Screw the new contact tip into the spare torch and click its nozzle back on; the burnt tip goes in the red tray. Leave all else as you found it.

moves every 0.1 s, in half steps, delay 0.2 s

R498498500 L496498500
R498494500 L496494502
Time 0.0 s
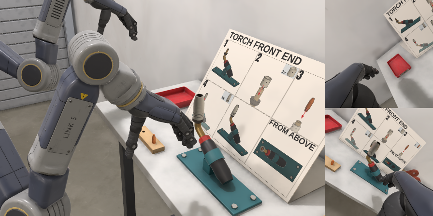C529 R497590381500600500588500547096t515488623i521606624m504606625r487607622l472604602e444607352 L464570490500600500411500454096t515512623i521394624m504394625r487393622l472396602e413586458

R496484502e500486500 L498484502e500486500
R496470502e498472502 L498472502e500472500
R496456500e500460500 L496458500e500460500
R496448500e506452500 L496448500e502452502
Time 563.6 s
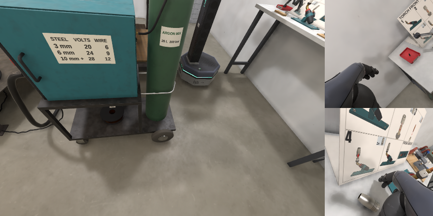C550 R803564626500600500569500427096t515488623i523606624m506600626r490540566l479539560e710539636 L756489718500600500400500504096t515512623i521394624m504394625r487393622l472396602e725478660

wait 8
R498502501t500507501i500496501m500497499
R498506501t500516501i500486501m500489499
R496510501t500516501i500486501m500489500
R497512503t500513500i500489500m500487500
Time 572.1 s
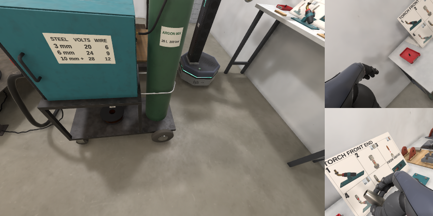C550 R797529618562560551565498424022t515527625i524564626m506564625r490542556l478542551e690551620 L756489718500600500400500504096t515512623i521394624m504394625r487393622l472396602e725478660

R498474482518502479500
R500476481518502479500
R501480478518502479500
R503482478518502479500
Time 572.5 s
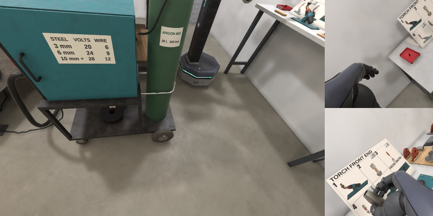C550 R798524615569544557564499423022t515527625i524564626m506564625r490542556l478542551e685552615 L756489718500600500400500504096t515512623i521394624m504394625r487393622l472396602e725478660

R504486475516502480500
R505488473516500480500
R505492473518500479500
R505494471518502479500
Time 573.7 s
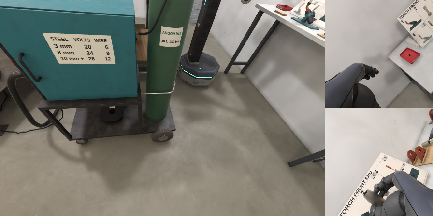C550 R804518597579498562562501421022t515527625i524564625m506564625r490542556l478542551e680553609 L756489718500600500400500504096t515512623i521394624m504394625r487393622l472396602e725478660

R505514484
R501520491
R497520497
R495514498
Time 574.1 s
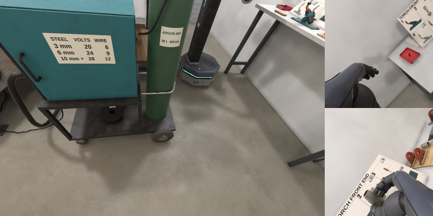C550 R806520591579499562562501421022t515527625i524564625m506564625r490542556l478542551e684553611 L756489718500600500400500504096t515512623i521394624m504394625r487393622l472396602e725478660

hold
hold
R499498503
hold
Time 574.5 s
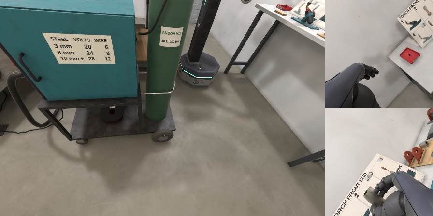C550 R805523590579499562562501421022t515527625i524564625m506564625r490542556l478542551e683553610 L756489718500600500400500504096t515512623i521394624m504394625r487393622l472396602e725478660

hold
R496498501
R496500501
R497504503
R498508505
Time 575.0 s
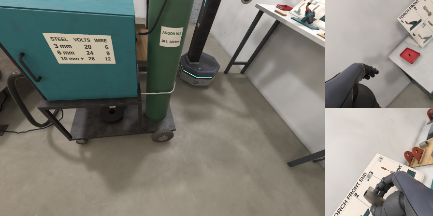C550 R806523590579499562562501421022t515527625i524564625m506564625r490542556l478542551e683553610 L756489718500600500400500504096t515512623i521394624m504394625r487393622l472396602e725478660

R498512505499500498500
R498514505
R497514503
R497512503
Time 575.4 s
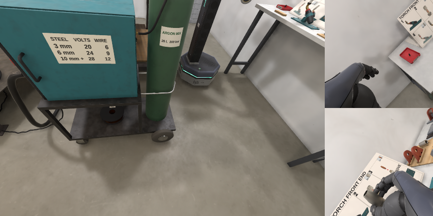C550 R806525591579498561561500421022t515527625i524564625m506564625r490542556l478542551e681553609 L756489718500600500400500504096t515512623i521394624m504394625r487393622l472396602e725478660

R499510503
R499510503
R498512501
R496512499
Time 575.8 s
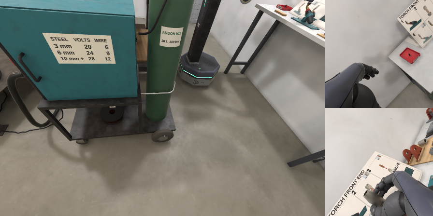C550 R806528591579498562562501421022t515527625i524564625m506564625r490542556l478542551e680553608 L756489718500600500400500504096t515512623i521394624m504394625r487393622l472396602e725478660

R496512499
R496512501
R497508503t501511497m500496499r500501500
R497504503
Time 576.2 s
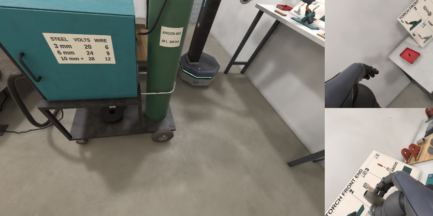C550 R805531591579498561561501421022t515527625i524564625m506564625r490542556l478542551e678553607 L756489718500600500400500504096t515512623i521394624m504394625r487393622l472396602e725478660

hold
hold
hold
R498498501501500502500
R499498498
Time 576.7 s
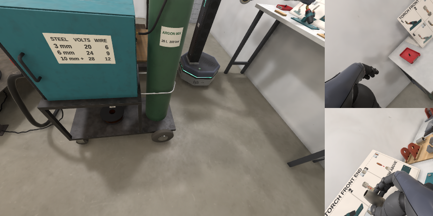C550 R805533591579498562562501421022t515528624i524564626m506564626r490543556l478542551e678553606 L756489718500600500400500504096t515512623i521394624m504394625r487393622l472396602e725478660

R499500498501500502500
R498502501
R497502503
R497502503
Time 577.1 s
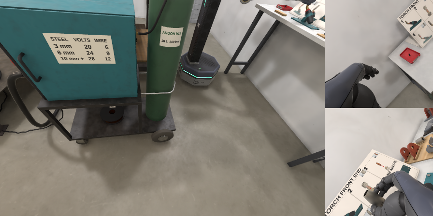C550 R806533591579499562562502421022t515528624i524564626m506564626r490543556l478542551e678553607 L756489718500600500400500504096t515512623i521394624m504394625r487393622l472396602e725478660

R496502501
R496502501
R498504501
R499504503
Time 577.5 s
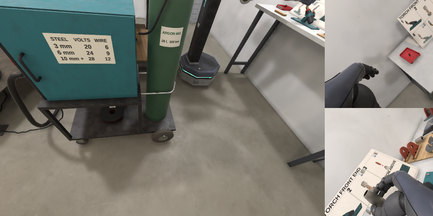C550 R805534591579499562562502421022t515528624i524564626m506564626r490543556l478542551e678553607 L756489718500600500400500504096t515512623i521394624m504394625r487393622l472396602e725478660

R498506501
R498508501
R497508499
hold
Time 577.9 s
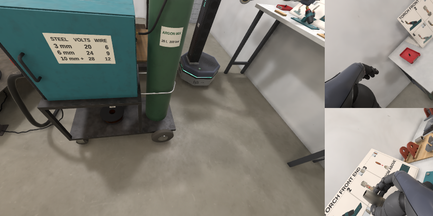C550 R806534591579499562562502421022t515528624i524564626m506564626r490543556l478542551e678553606 L756489718500600500400500504096t515512623i521394624m504394625r487393622l472396602e725478660

hold
hold
hold
R496502501
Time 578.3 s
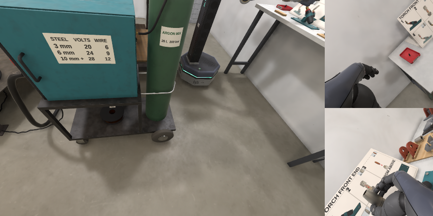C550 R806535591579499562562502421022t516528624i524564626m506564626r490543556l478542551e677553606 L756489718500600500400500504096t515512623i521394624m504394625r487393622l472396602e725478660

R496504501
R497506503
R499508503
R499508503
R498508501
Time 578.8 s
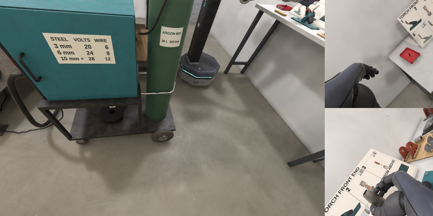C550 R805535591579499561561502421022t516528624i524564626m506565626r490543556l478542551e677553606 L756489718500600500400500504096t515512623i521394624m504394625r487393622l472396602e725478660

R496508501
R499510503
R499510503
R498508501
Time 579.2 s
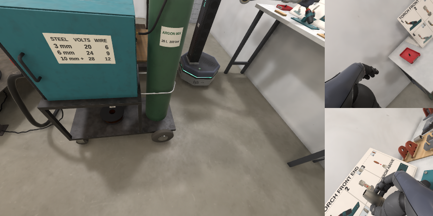C550 R805537591579499561561502421022t516528624i524564626m506565626r490543556l478542551e677553606 L756489718500600500400500504096t515512623i521394624m504394625r487393622l472396602e725478660

R498508501
Rt497509498m500494498
hold
hold
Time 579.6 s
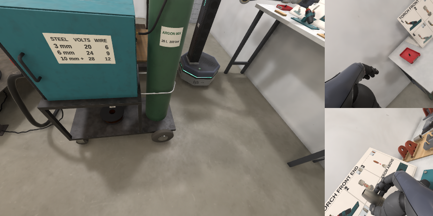C550 R805538591579499562562502421022t518528624i524564626m506565626r490543556l478542551e677553606 L756489718500600500400500504096t515512623i521394624m504394625r487393622l472396602e725478660

Rt498505499i499497499m500497499
Rt501500500i500501500m499500500
R498502501t500499500i500502500m500502500
Rt500497500i500503500m500503500
R498496501t499496500i500504500m500504500
Rt499492500i500508500m500508500r500499502l500499501
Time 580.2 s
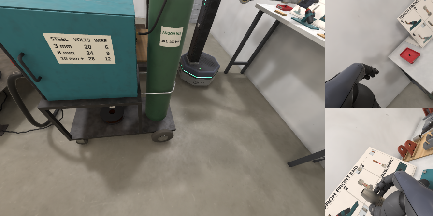C550 R805539591579499562562502421024t518527625i524566626m506566626r490543556l478542551e677553606 L756489718500600500400500504096t515512623i521394624m504394625r487393622l472396602e725478660

R496494501t498487500i500514500m500514500r500497503l501498505
Rt498490500r500498506l500499503
Rm500507499r500499504l501498505
R498498501l500500503
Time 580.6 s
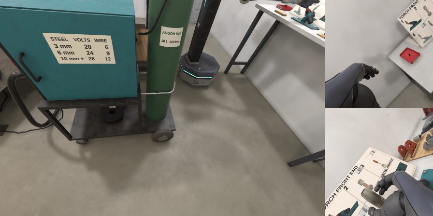C550 R805538591579499562562502421041t517519625i524574626m507574626r490541558l478541552e677553606 L756489718500600500400500504096t515512623i521394624m504394625r487393622l472396602e725478660

Rt499499500r500500502l500500502
Rr500500502l500500502
Rt499505500i500496500m500496500r500500504l501499503
R499496503496500501500i500495500m500495500
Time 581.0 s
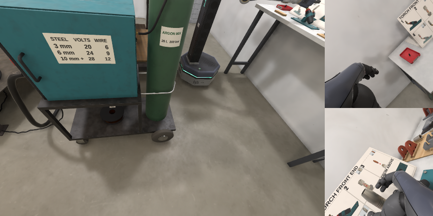C550 R805538591579499562562502421054t516513625i524582626m507581625r490540562l478540557e677553606 L756489718500600500400500504096t515512623i521394624m504394625r487393622l472396602e725478660

R497492503491498505500t500501500i500499500m499500500
R497490503485494512500t500505499i499497499m499498499r500500499l500500499
R498488501481494517500t500500499i500499500m499500500r500500501l501500500
R497488499477494519500t500504500i500496500m500497500r500500499l500500499
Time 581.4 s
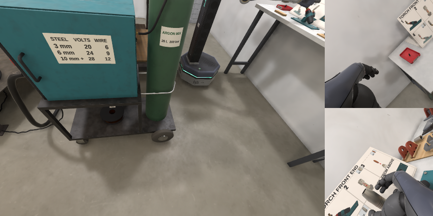C550 R805537591578503562562501422047t515516625i524578626m507578625r490540566l479539560e677553606 L756489718500600500400500504096t515512623i521394624m504394625r487393622l472396602e725478660

R498488501475492519500t500507500i500495500m500496500r500500497l500500497
R500490500475492519500t500499501i500500499m501499501r500500501l500500501e553494532
R500490500475492519500t500497500i500502500m500501500r500500502l500500501
R499490503476492521500r500500502
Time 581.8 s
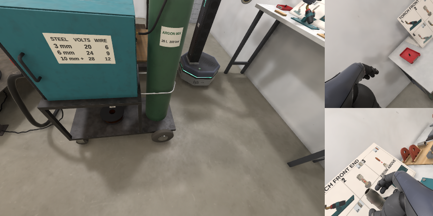C550 R805536591573523564566497425040t515520624i524575626m506576625r490540564l478539558e684553610 L756489718500600500400500504096t515512623i521394624m504394625r487393622l472396602e725478660

R499488503475494519500
R501488502475492519500
R501488502475492519500
R501488504475492519500
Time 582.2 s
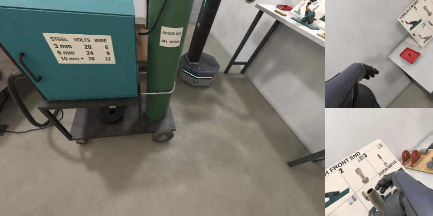C550 R805535591565546561571493430044t515517624i524577625m506577625r490540566l478539560e695551616 L756489718500600500400500504096t515512623i521394624m504394625r487393622l472396602e725478660

R501488504475492519500
R501490502475494519500
R499492503475494519500
R499492503475492519500
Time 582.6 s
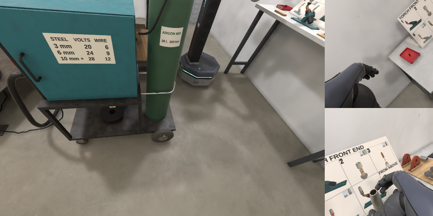C550 R806534591554563555576492435045t515517624i524577626m506577625r490540566l478539560e706547618 L756489718500600500400500504096t515512623i521394624m504394625r487393622l472396602e725478660

R501492502476492521500
R501492504476492521500
R502490506477492519500
R502492506477492519500
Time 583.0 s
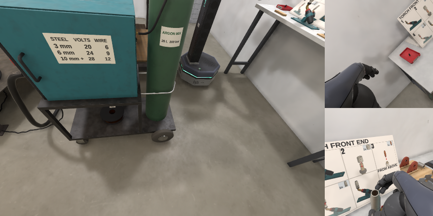C550 R806533591539582543581492442045t515517624i524577626m506577625r490540566l478539560e715543619 L756489718500600500400500504096t515512623i521394624m504394625r487393622l472396602e725478660

R502492506475492519500
R502492506475492519500
R500492506475494519500
R500496506475494519500
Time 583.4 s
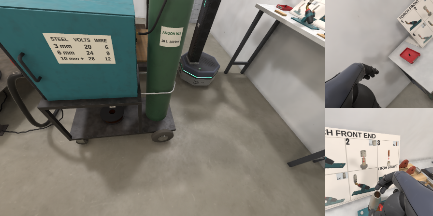C550 R806532591524593528585494448045t515517624i524577626m506577625r490540566l478539560e722539619 L756489718500600500400500504096t515512623i521394624m504394625r487393622l472396602e725478660

R502500506475492519500
R505500507477492519500
R502500506479494518500
R499500504486496509500
